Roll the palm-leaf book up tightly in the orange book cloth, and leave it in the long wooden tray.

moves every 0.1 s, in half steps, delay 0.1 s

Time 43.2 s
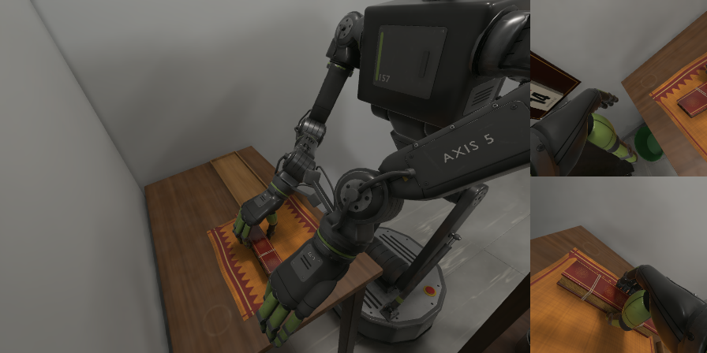C538 R476632351476596488414474456042t515513624i521570625m504571625r487571621l472590609e525607442 L499607298500600500591500541096t515512623i521394624m504394625r487393622l472396602e582514294

R502508502
R502508502
R501506504500498500500
hold
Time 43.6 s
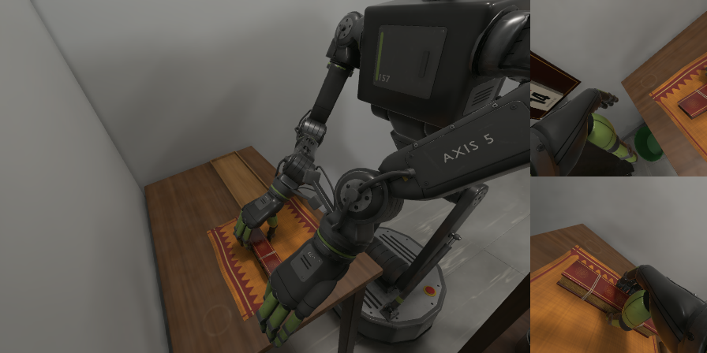C538 R476635351477597488415474455042t515513624i521570625m504571625r487571621l472590609e525608442 L499607298500600500591500541096t515512623i521394624m504394625r487393622l472396602e582514294

R502498502
R502498502
hold
hold
Rt500513499i499493499m500497500r501499500
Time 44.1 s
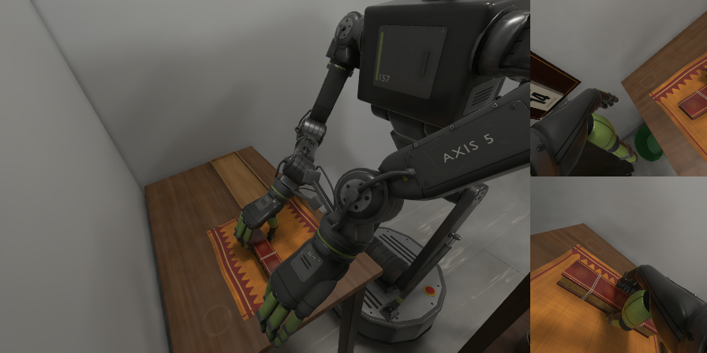C538 R476635351477597488415474454042t515513624i521570625m504571625r487571621l472590609e525608443 L499607298500600500591500541096t515512623i521394624m504394625r487393622l472396602e582514294

Rt500504500i500498500m500499500r500499500
R500498502t500499500i500501500m500501500r500501500l500501500
Rt500497500i500503500m500503500r500503500l500503499
Rt500495500i500505500m500505500r500505500l500505498
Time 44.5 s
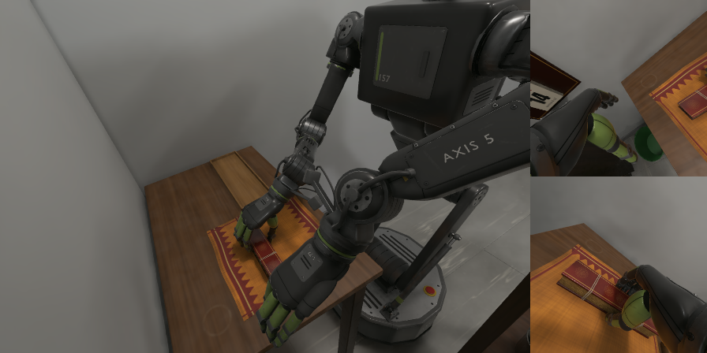C538 R476635351477597488415474454045t515512624i521572626m504572625r488572622l472590609e525608443 L499607298500600500591500541096t515512623i521394624m504394625r487393622l472396602e582514294

Rt500492500i500514500m500513500r500512500l500507497
Rt500496500i500512500l500503499
Rt500501500i500508500m500508500r500508500l500499500
Rl500495502
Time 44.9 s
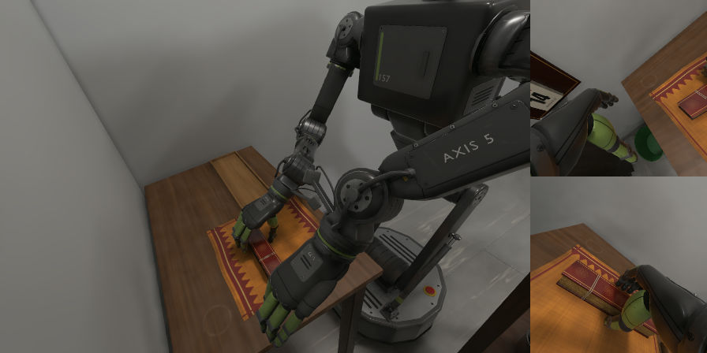C538 R476635351477597488415474454063t515506624i521584626m504584626r488583622l473595607e525608443 L499607298500600500591500541096t515512623i521394624m504394625r487393622l472396602e582514294

R502496502l500493502
R502496502500500498500l500495501
R502494502l500497500
R500492502500500498500l500499500
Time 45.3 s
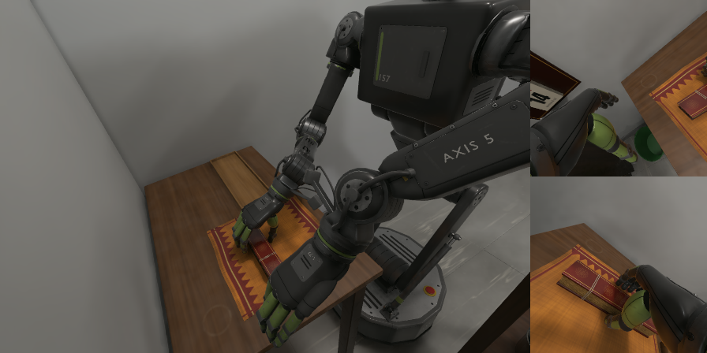C538 R476635351477597489415475454061t515509624i521585626m504585626r488585622l473587609e525608443 L499607298500600500591500541096t515512623i521394624m504394625r487393622l472396602e582514294

R500484502500500498500
R500478502503500496500
R500470502504500493500
R497464504504500491500
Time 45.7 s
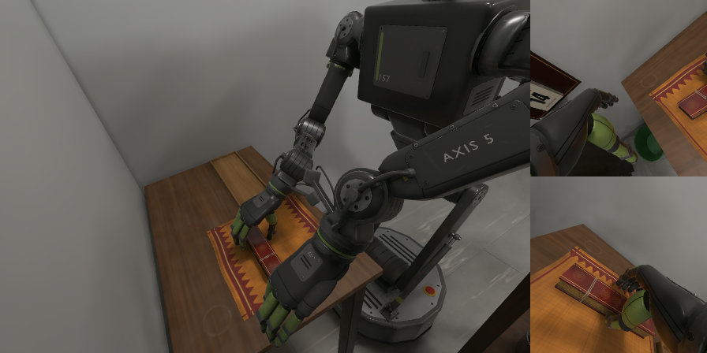C538 R476632351480597490414478454061t515509624i521585626m504585626r488585622l473587609e524607442 L499607298500600500591500541096t515512623i521394624m504394625r487393622l472396602e582514294

R486464507504500491500
R475468511504498489500
R468478516506498489500
R464488519506498491500
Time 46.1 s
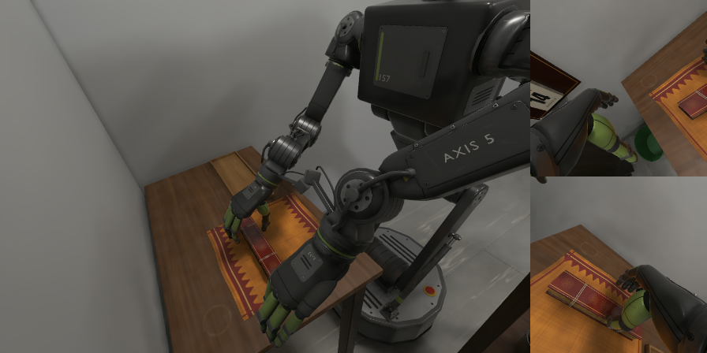C538 R472625353488599493413486453061t515509624i521585626m504585626r488585622l473587609e520604439 L499607298500600500591500541096t515512623i521394624m504394625r487393622l472396602e582514294

R461496521503500495500
R461496521501500494500
R459496522501498494500e474482509
R457496522503498496500
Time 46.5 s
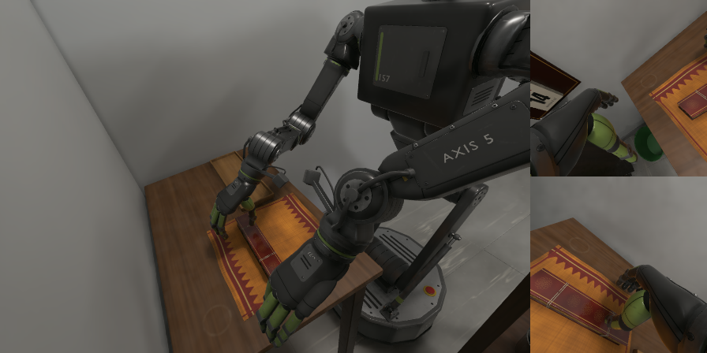C538 R464624357494600496413493452061t515509624i521585626m504585626r488585622l473587609e515600440 L499607298500600500591500541096t515512623i521394624m504394625r487393622l472396602e582514294

R456498524503500496500
R459498520501500496500
R461500521503498496500
R464504519503498496500
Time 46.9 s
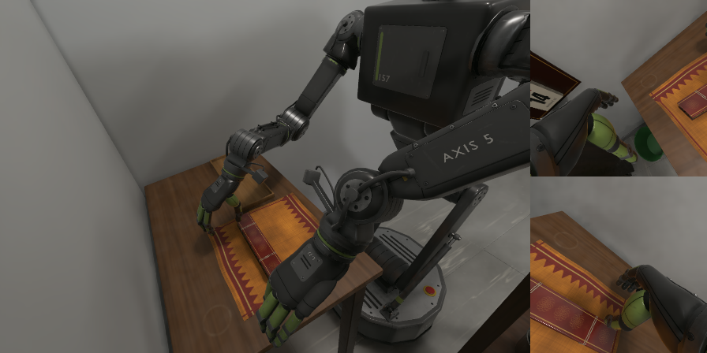C538 R453624362497600499413497450061t515509624i521585626m504585626r488585622l473587609e509596441 L499607298500600500591500541096t515512623i521394624m504394625r487393622l472396602e582514294

R468510516
R473514513500500498500
R480512510
R486508507500500498500
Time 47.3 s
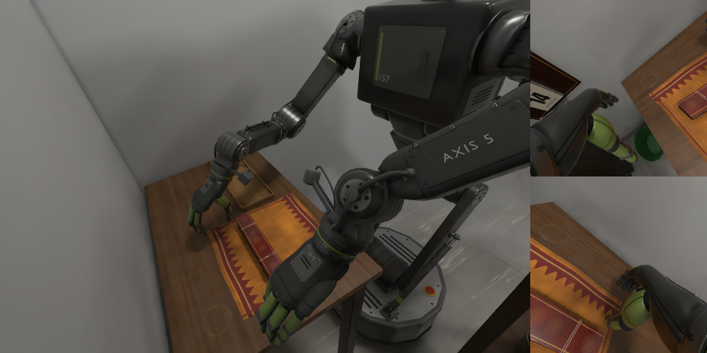C538 R447627364499600500413499450061t515509624i521585626m504585626r488585622l473587609e508594442 L499607299500600500591500541096t515512623i521394624m504394625r487393622l472396602e582514294

R493504507
R497502504
hold
R502498502
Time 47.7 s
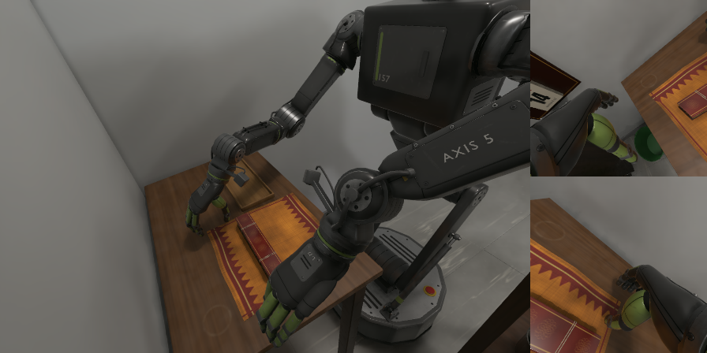C538 R445629365500600500413500450061t515509624i521585626m504585626r488585622l473587609e507593442 L499607299500600500591500541096t515512623i521394624m504394625r487393622l472396602e582514294

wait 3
L502496500
L507494493500500502500
L514490482499496504500
L520486471499494504500
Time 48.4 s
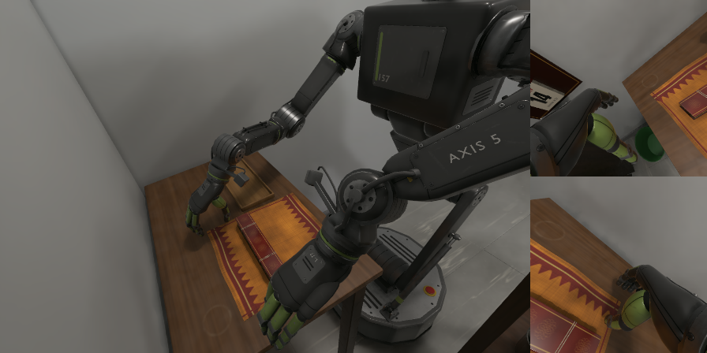C538 R445629365500600500413500450061t515509624i521585626m504585626r488585622l473587609e507594442 L500607297499600500591501542096t515512623i521394624m504394625r487393622l472396602e583514294

L528482463501492504500e530490494
L535480456501490506500
L542478453503488507500e547490489
L549478451504486509500e553488490
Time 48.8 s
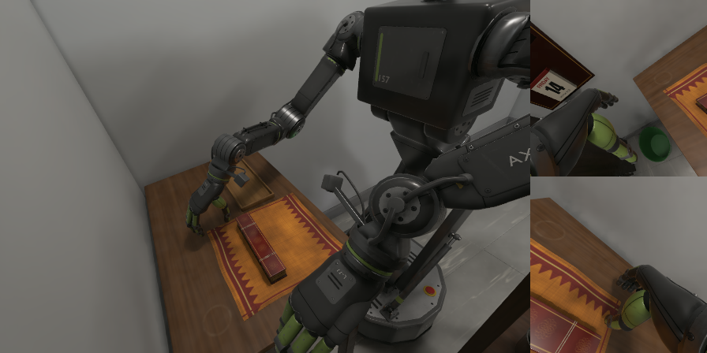C538 R446629365500600500413500450061t515509624i521585626m504585626r488585622l473587609e507594442 L506603288495600500588504548096t515512623i521394624m504394625r487393622l472396602e592513291

L555478450506486511500
L563482451508486512500e574500488
L565484458510484512500
L565490468513484515500e581512494
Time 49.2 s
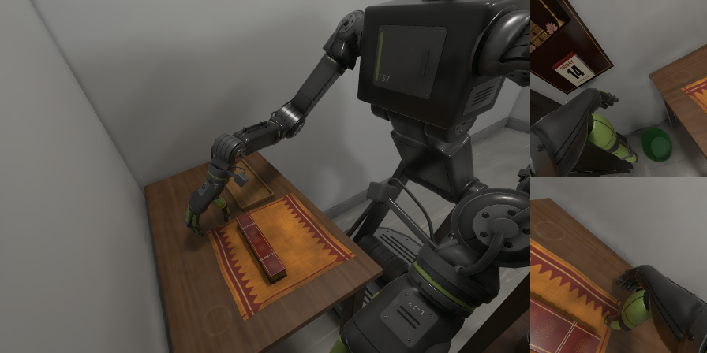C538 R446628365500600500413500450061t515509624i521585626m504585626r488585622l473587609e507593442 L518599276486599505581509558096t515512623i521394624m504394625r487393622l472396602e607512288

L567498483517484516500
L562504498521486518500e584534500
L553510512524488521500
L542514525526490523500e576558505
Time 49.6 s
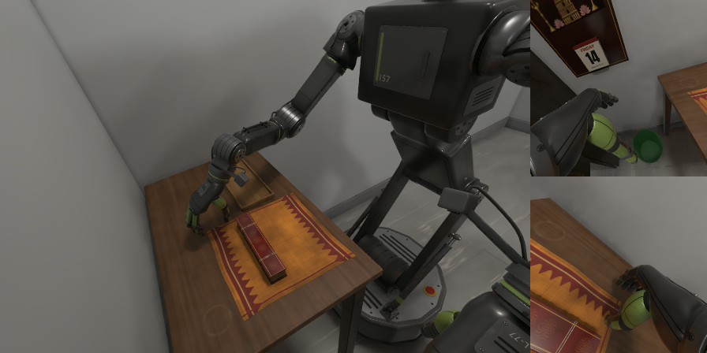C538 R446629365500600500413500450061t515509624i521585626m504585626r488585622l473587609e507594442 L531599273471594517572510568096t515512623i521394624m504394625r487393622l472396602e627517287

L533518519518490520500
L529522496502488511500
L524526472487486504500e547590511
L516530471482486498500
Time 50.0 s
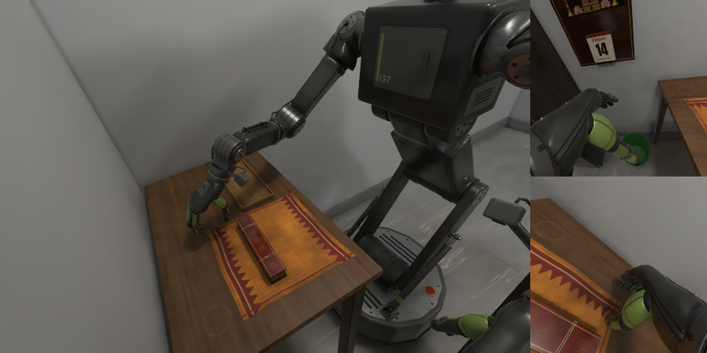C538 R446628365500600500413500450061t515509624i521585626m504585626r488585622l473587609e507594442 L538604274458588521565513575096t515512623i521394624m504394625r487393622l472396602e643533289

L508534479482486496500
L496534489484488497500
L485532493486488497500
L474530487489486494500e469608522
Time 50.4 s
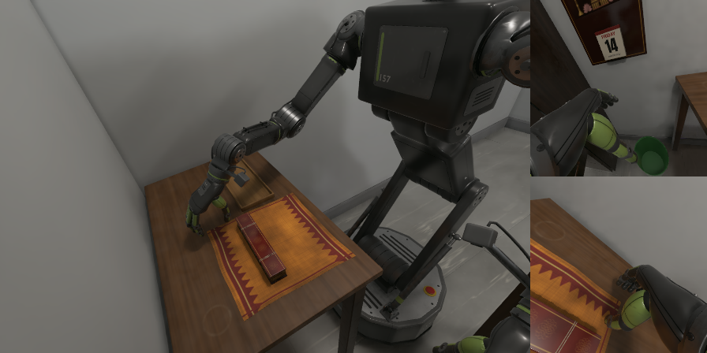C538 R446628365500600500413500450061t515509624i521585626m504585626r488585622l473587609e507594442 L538612269458591506557521579096t515512623i521394624m504394625r487393622l472396602e648557293

L464532485492486490500e450608525
L454534495494490487500e432598525
L443530511497496485500e420586525
L433522528501500486500e409576527
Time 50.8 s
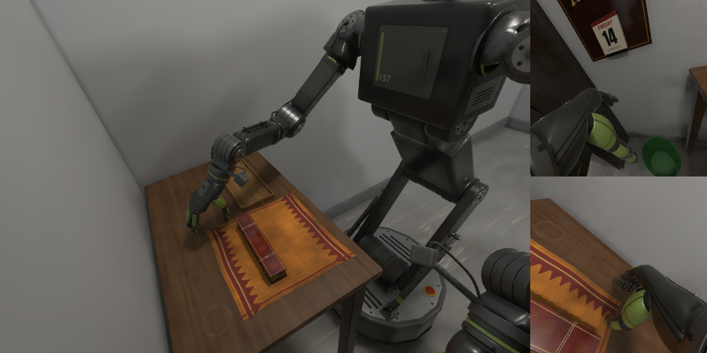C538 R446628365500600500413500450061t515509624i521585626m504585626r488585622l473587609e507593442 L529620266466594498552521583096t515512623i521394624m504394625r487393622l472396602e637579298

L425514540501506486500e401562527
L418510553501512484500e396548528
L414506562501516484500e395534528
L413500570503520486500e396524530
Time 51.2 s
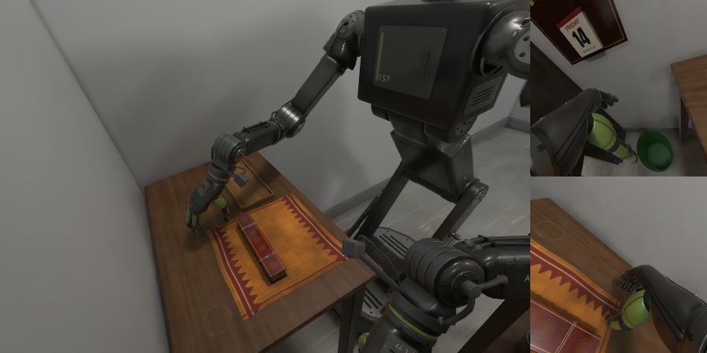C538 R445629365500600500413500450061t515509624i521585626m504585626r488585622l473587609e507594442 L512624276478597501560513579096t515512623i521394624m504394625r487393622l472396602e616593304

L414492575500524488500e400514531
L419482578498524487500e404504532
L426476577498524489500
L432472576498524489500e418492531
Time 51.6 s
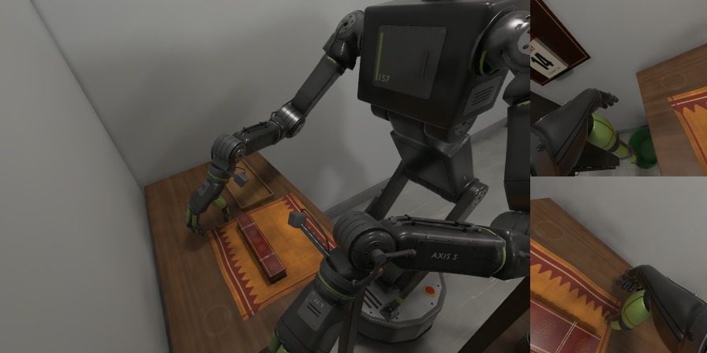C538 R445629365500600500413500450061t515509624i521585626m504585626r488585622l473587609e507594442 L494622292488599504574506567096t515512623i521394624m504394625r487393622l472396602e594597311

L441470572496524491500
L450470566495522493500e437486528
L460470555495518493500
L468472549495516495500
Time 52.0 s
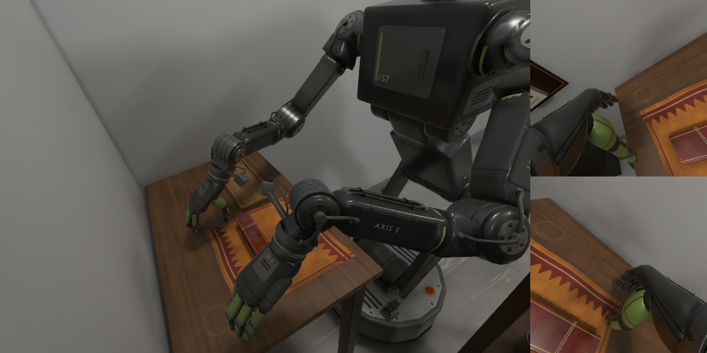C538 R445628365500600500413500450061t515509624i521585626m504585626r488585622l473587609e507594442 L481616308496600503585502553096t515512623i521394624m504394625r487393622l472396602e578594317

L476476540497514495500e464488519
L482482531496510497500
L488488520498506498500
L496492511500504500500
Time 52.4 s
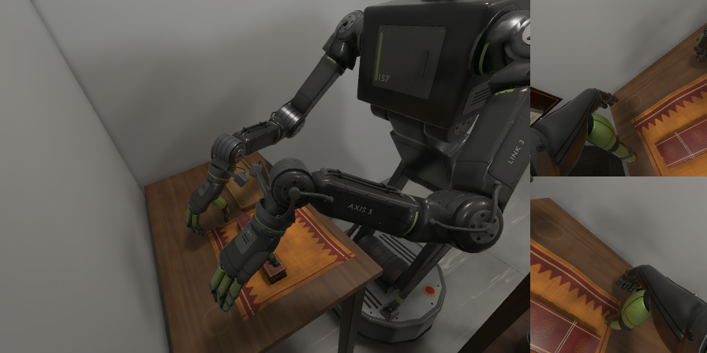C538 R445629365500600500413500450061t515509624i521585626m504585626r488585622l473587609e507594442 L476612315500600500589500545096t515512623i521394624m504394625r487393622l472396602e570591321

hold
hold
hold
hold
hold
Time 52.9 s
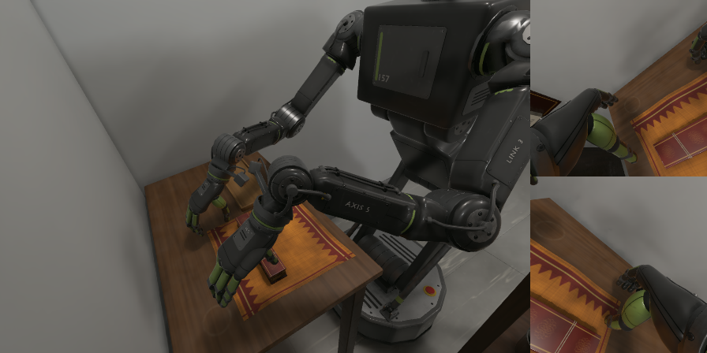C538 R445629365500600500413500450061t515509624i521585626m504585626r488585622l473587609e507594442 L475612316500600500590500544096t515512623i521394624m504394625r487393622l472396602e569591321

L502498498
hold
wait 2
Rt500509500i500491500m500490500r500491500l500491500 L500500502t500491501i500509501m500509500r500510500l500507504
R502500502500498500500t500512500i500489500m500488500r500488500l500488500 L500504502t500489501i500512501m500512500r500512500l500509505
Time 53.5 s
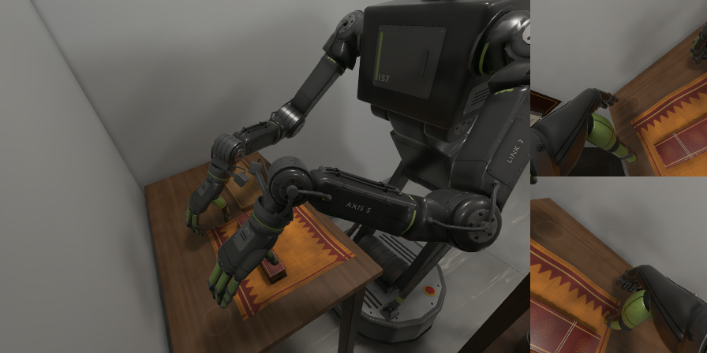C538 R445629365500600500413500450061t515509624i521585626m504585626r488585622l473587609e507594442 L475612315500600500590500544096t515512623i521395624m504394625r487393622l472396602e569591321

R502502502t500511500i500489500 L495514505498504500500t500488501i500514501m500512500r500512500l501509504
R504504503500498500500t500503500l500496500 L490526508498506500500t500488500i500511500m500512500r500512500l501510504
R504508503500496500500t500503500 L490534508500506500500t500488500i500512500m500512500r500512500l500508503
R501512504t500503499i500497499m500498499 L491538506500506500500t500488500i500511500m500512500r500512500l500515502
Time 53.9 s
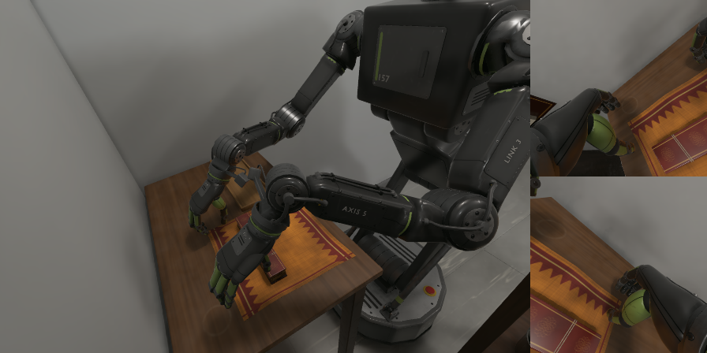C538 R446630365500600500414500448039t515519625i521573626m504573626r488573622l473575609e507594442 L474616316500600499591500541071t515497624i521412626m504410625r488410622l473408608e569591322

R501514504500498500500t500502500i500499500m500499500 L491538506t500488500i500511500m500512500r500512500l500513501
R504514503500498500500 L493538507500504500500t500489500i500511500m500512500r500512500l500510499
R505512503i500501500 L495540505t500491500i500505500m500505500r500505500l500502499
R504510503 L497540504t500498500i500504500m500505500r500504500l500503500
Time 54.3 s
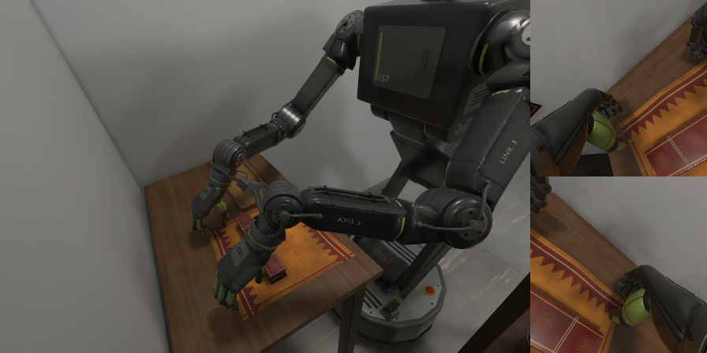C538 R446633366500600500415500447036t515521624i521572626m504572625r488573622l473575609e508595443 L471626317501600500592500538042t515482624i521425626m504425625r488425622l472423609e569593324

R504510503 L499536504t500498500l500502500
R504508503 L499530504t500498500i500504500
R504506503 L502524502t500498500i500501500
R504504501 L504518501
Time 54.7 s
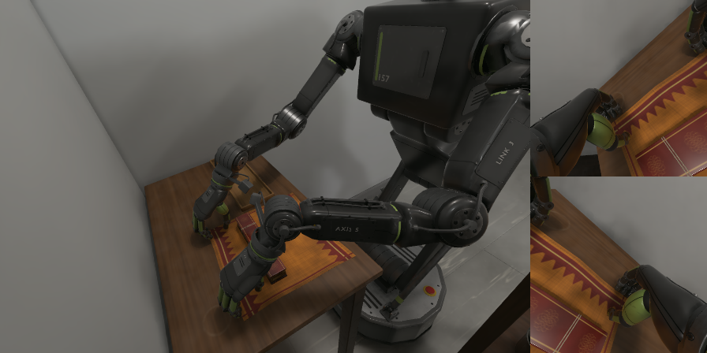C538 R446636366500600500415500447036t515521625i521572625m504572625r488573622l473575609e509596443 L471634318501600500593500538036t515479624i521429626m504428625r488427622l472425609e569595326

R502504500 L504512501
hold
L500498502
hold
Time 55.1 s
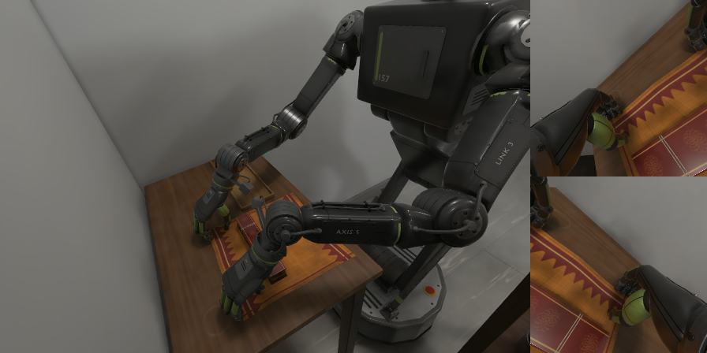C538 R446637366500600500415500447036t515521625i521572625m504572625r488573622l473575609e509596443 L471636318500600500593500538036t515479625i521428626m504428625r488427622l472425609e570596327

L502498500
hold
hold
hold
R502498500
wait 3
R502500500 L502500500
R502502500 L502502500
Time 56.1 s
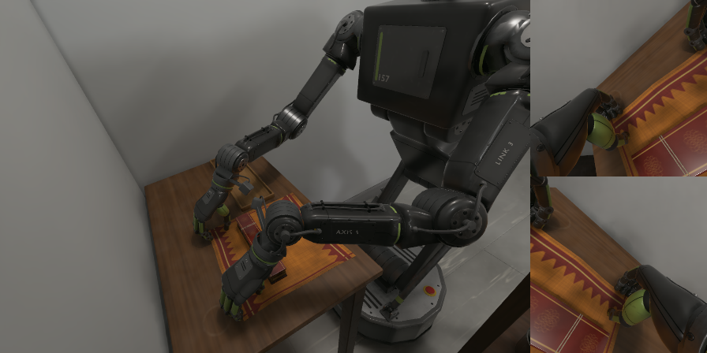C538 R446637366500600500415500447036t515521625i521572625m504572625r488573622l473575609e509596443 L471636318500600500593500538036t515479625i521428626m504428625r488427622l472425609e570596327

R502504500 L502504502
R502504500 L502504502
R502504502 L502504502
R502504502 L502506500
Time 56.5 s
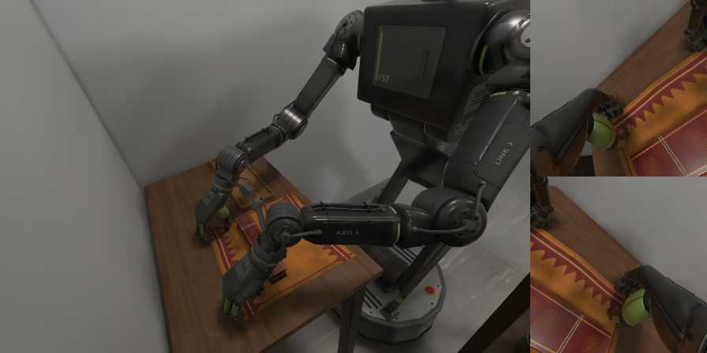C538 R446638366500600500415500447036t515521625i521572625m504572625r488573622l473575609e509596443 L471637318500600500593500538035t515479625i521428626m504428625r488427622l472425609e570596327

Li500499500
R502504500 Lm500499500
Rm501501500
Rt499500500
Rt500505500i500496500m500495500r500495500l500496500 L504506501t500495500i500504500m500504500r500505500l500505500
R504506503502500498500m500495500 L505506503500500498500i500505500
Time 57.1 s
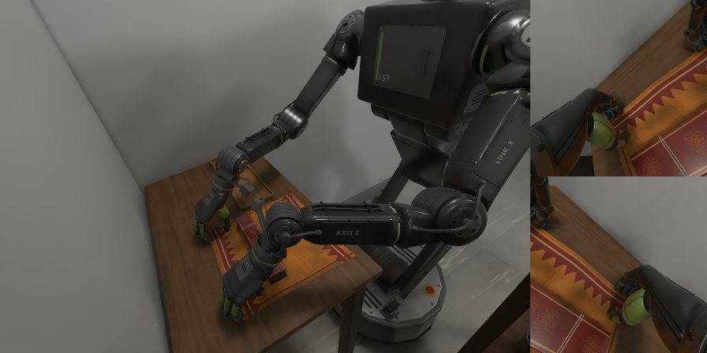C538 R446638366500600500415500447036t515521624i521572625m504572625r488573622l473575609e509596443 L471637318500600500593500538036t515479624i521429625m504428625r488427622l472425609e569596327

R507506505i500496500r500495500l500496500 L507508504501500496500t500495500m500505500r500505500l500505500
R507506505502500498500t500506500i500496500m500495500r500494500l500495500 L507508504t500495500i500505500m500505500r500505500l500505500
R507506505t500505500i500496500l500495500 L509508504t500495500i500505500m500505500r500505500l500505500
R509508506t500505500i500496500m500495500r500494500l500495500 L511508504t500495500i500505500m500505500r500505500l500505500
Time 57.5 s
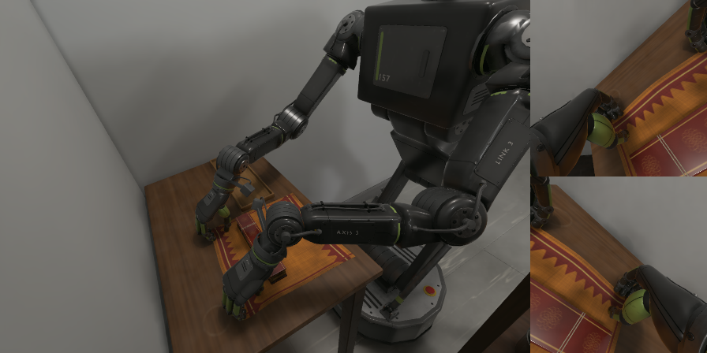C538 R447638366500600501415501447027t515525625i521568625m504567625r488567622l473570609e509596443 L471637318501600500593499538026t515475625i521433625m504433625r488433622l472431609e570596328

R509508506t500506499i500495500m500495500r500494500l500495500 L511508504t500495500i500505500m500505500r500505500l500505500
R509506506t500505500m500495500r500494500l500494500 L511508504t500495500i500505500m500505500r500505500l500505500
R509506506t500505500i500496500m500495500r500494500l500494500 L511506504t500495500i500505500m500505500r500505500l500505500
R509506508t500504500i500496500m500495500r500494500l500494500 L511508504t500495500i500505500m500505500r500505500l500505500
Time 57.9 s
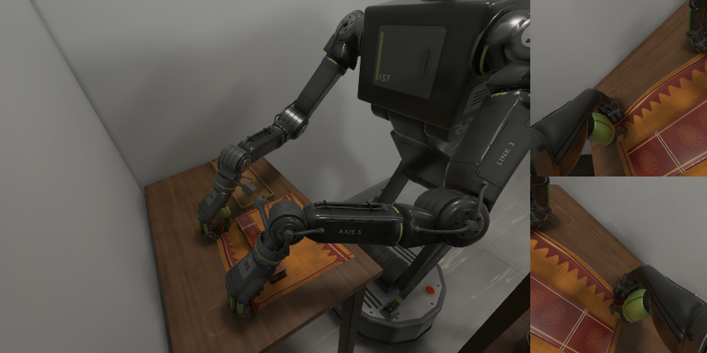C538 R448638367500600501415501447016t515531624i521563625m504560625r488560622l472563609e510597444 L472637319501600500593500538015t515469625i521438625m504439625r488439622l472438609e571597327

R509508508t500505500i500496500m500495500r500494500l500494500 L509508504t500495500i500505500m500505500r500505500l500505500
R509508508t501505500i500496500m500495500r500494500l500494500 L509508504t500495500i500505500m500505500r500505500l501505500
R509506508i500496500m500495500r500494500l500494500 L509508504t501494500i500505500m500505500r500506500l501505500
Rt501504500i500496500m500495500r500494499l500494500 Lt501494500i500505500m500505500r500506500l500505500
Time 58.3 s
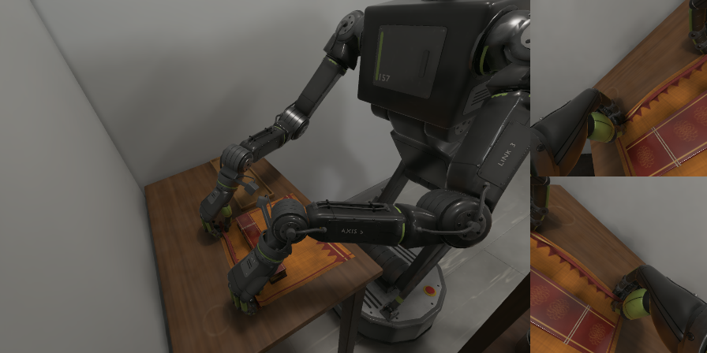C538 R450638367500600501415501447004t514537624i521558625m504555625r488553622l472556610e510598445 L474637320501600500593499538003t514463625i521444625m504445625r488445622l472444609e572597327

Rt500504500i500496500m500495500l500495500 L506506501t501494500i500505500m500505500r500506500l500505500
R502508502t500505500i500496500m500495500 L506508501t501493500i500506499m500505500l500504500
Rt500506500i500496500m500500499 Lt501492499i500506498m500505499
Rt500505500i500495500m500501500 Lt501492497m500503498
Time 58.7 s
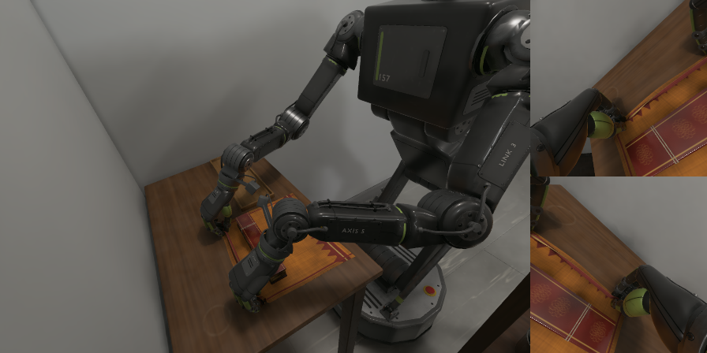C538 R450638367500600501415501447000t515539625i521554625m504550626r487547621l472550610e510598445 L474637320501600500593499538000t515460626i521448626m504449626r487452622l472450609e572598327

R503510505t500502499i500494499 Lt501485496i499509497m500506498
Rt500505498i500496499m500499500 Lt501483494i499510496m501506497
Rt501510497i499495498m500497499
Rt501515495i499493497m500496498
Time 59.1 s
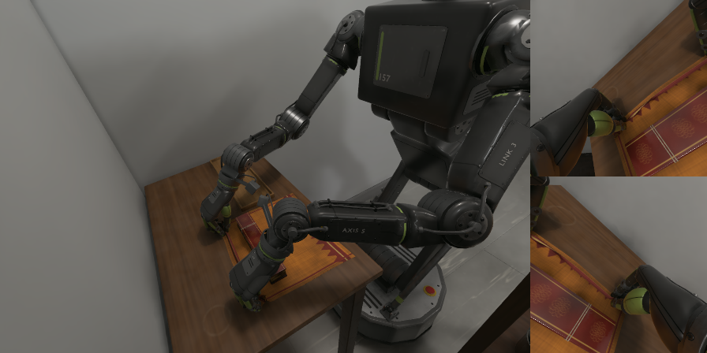C538 R450638367500600501415501447000t515540626i522552626m504552626r487547621l472549610e510598445 L474637320501600500593499538000t515459626i521449626m504452626r488453622l472451609e572598327

Rt502516495 L504508501m500505498
Rt502519494i499492497m501495498 Lt501481494i498511496
R503508505t503524491i499489495m501494497 L504506501t502475490i498514494m500507496
R503506507t503525490i499488495 L504504501t502474490i498515494
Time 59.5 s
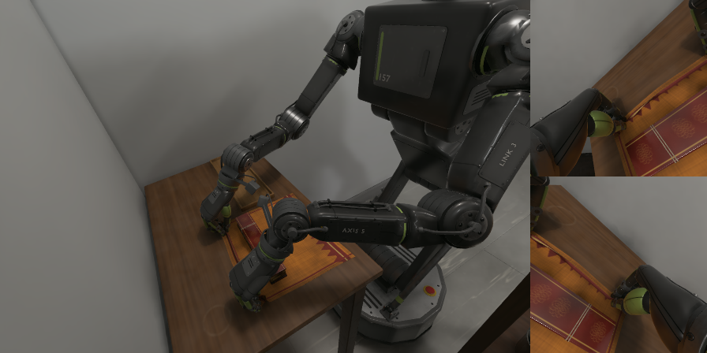C538 R450638367501600501415501447000t514540626i521552626m504551626r487547621l472549610e510598445 L474637320501600500593499538000t515458626i521449626m504452626r488453622l472451609e572598327

R503502507500500500500t503525490 L506500501500500500500m501507496
R505496505t502526490m500493497 L506494501
R507488505500500502500i497488495 L508488502500500502500
R507482505497500504500 L507484504499500504500
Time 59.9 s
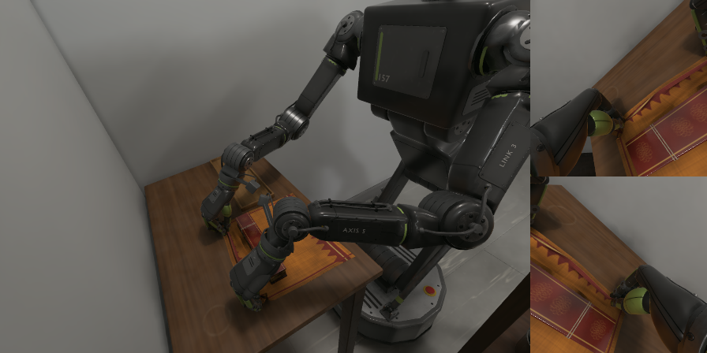C538 R451638368501600501415501447000t515541626i523551626m504550626r487547621l472549610e511598446 L475636320501600500593499538000t513453624i519450625m504455624r488453622l472451609e573598327

R509482506497500505500 L509482506499500506500m501504498
R511482508497500505500i498487495 L513482507497500505500
R513484509497500504500 L515484505497500505500
R511484508497500504500 L513486507
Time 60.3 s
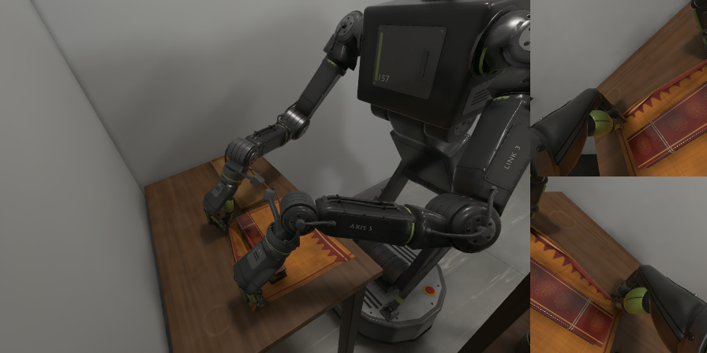C538 R452634369497600498415497447000t514541626i521552626m503551626r487547621l472549610e512600448 L477633321497600498593503538000t513453624i519450625m504455624r488453622l472451609e576599326

R511486506497500504500 L513490507499500504500
R509490504497500504500 L511490506
R507492504 L507492504500500502500t502503500i502500500m500495501r500496500l500496500
R505494503 L504496503498500502500
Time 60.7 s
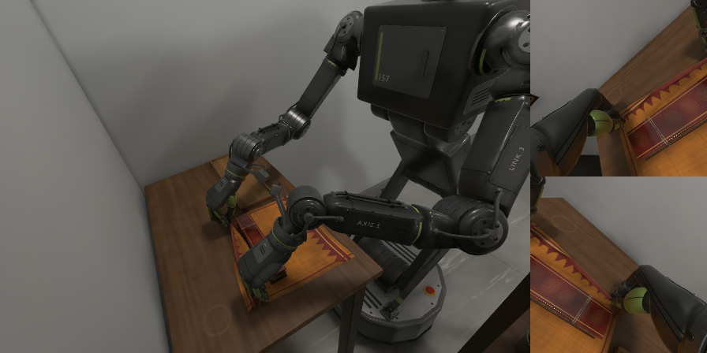C538 R454632370494600496416493447000t514541626i521552626m503551626r487547621l472549610e513601451 L479631322494600498592506538000t513453624i519450625m504455624r488453622l472451609e579601326

Lt502503500i502500500l500497500
L502498502t501500500
Lt502492497i500503498m500501499
Lt502490497
Lt502492497i500502499
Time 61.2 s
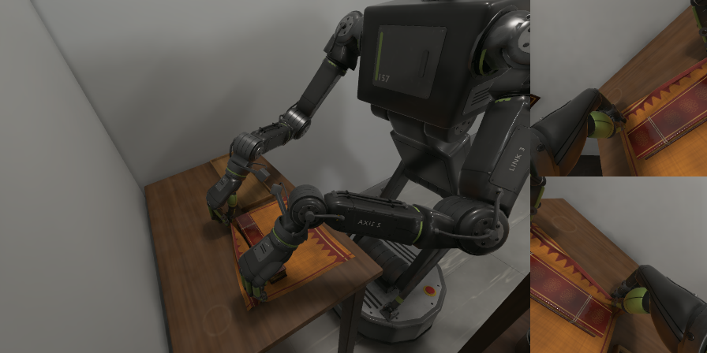C538 R454632370495600496416494447000t514541626i521552626m503551626r487547621l472549610e513601451 L479631322494600497592507538000t514457624i521452625m504450625r488449622l472447609e579601326

R502498500500500502500 Lt502493498
Lt502494498i500501500m500501500
Lt502495499i500500499
hold
Lt502494498
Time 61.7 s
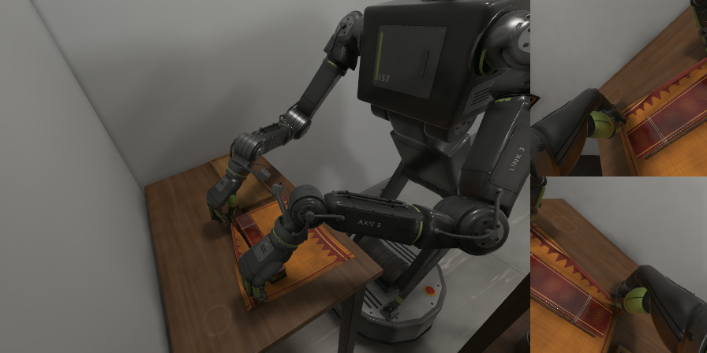C538 R454632370494600496416493447000t514541626i521552626m503551626r487547621l472549610e513601451 L479631322494600497592507538000t514457625i521452625m504450625r488449622l472447609e579601326

Lt501498499i500498500m500499500
Lt501499500
Lt502497499i500499500m500500499
Lt502493498i500501500m500501500
hold
Lt502491497i500502499m500502499
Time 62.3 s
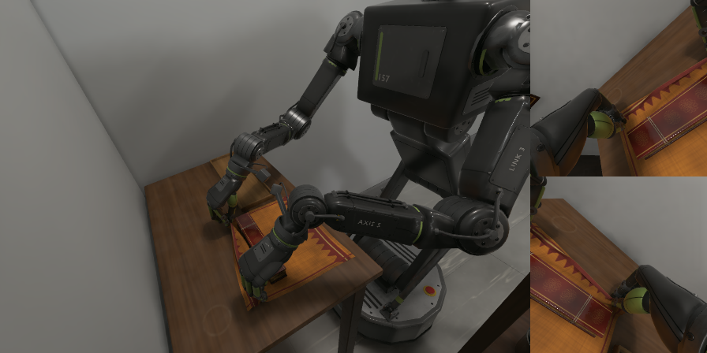C538 R454632370494600496416493447000t514541626i521552626m503551626r487547621l472549610e513601451 L479631322494600497592507538000t514457625i521452625m504450625r488449622l472447609e579601326

hold
Lt502492497
Lt502487495i499506497m500503498
Lt503486494i499507497m500504498
Lt503485494i499508497
Lt503485493
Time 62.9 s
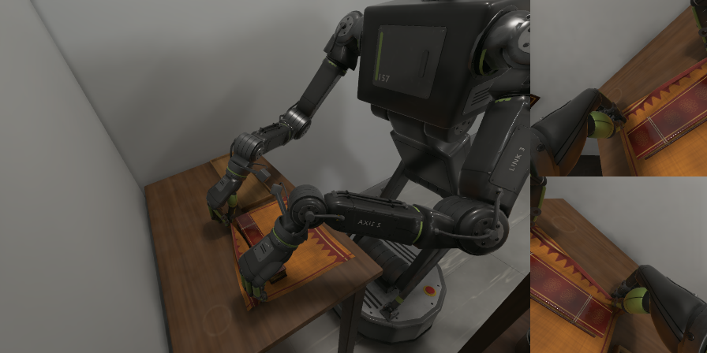C538 R454632370494600496416493447000t514541626i521552626m503551626r487547621l472549610e513601451 L479631322494600497592507538000t514454623i521450625m503450625r488449622l472447609e579601326

Lt503486494m501504498
Lt503489496i498507497
Lt503489496
hold
hold
Li500508497
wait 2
Lt503490496i499507497m500504499
